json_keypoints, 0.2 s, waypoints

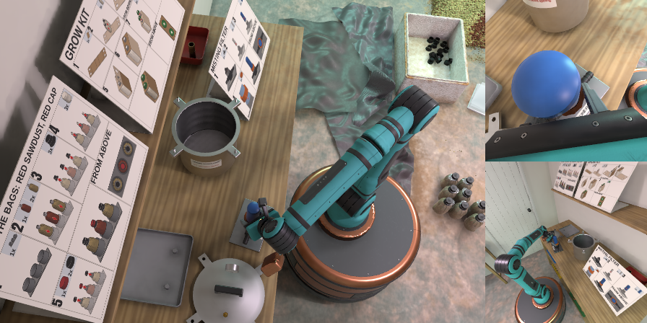R 341 385 76, 55 -29 -78, -46 -89 1, 58. Base. Camera 136 876 1546, 20 -40 -89, -87 -49 2
{"arm": {"points": [274.6, 419.9, 169.7, 359.1, 419.3, 75.9, 323.0, 349.7, 76.6]}, "base": [0.0, 0.0, 0.000]}

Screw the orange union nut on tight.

{"arm": {"points": [284.6, 436.7, 168.7, 363.0, 412.2, 75.2, 320.0, 362.6, 75.2]}, "base": [0.0, 0.1, 0.000]}
